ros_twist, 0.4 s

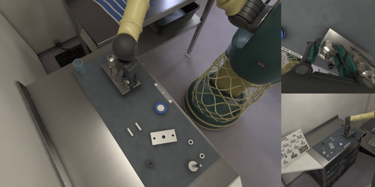R 732 -451 82, 0 0 -100, 2 -100 0, 52. Camera 995 -165 755, -34 -26 -90, -64 76 2

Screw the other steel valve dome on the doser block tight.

twist: {linear: {x: 0.000, y: -0.001, z: 0.000}, angular: {x: 0.00, y: 0.00, z: 0.11}}
gripper: {position: 0.052}
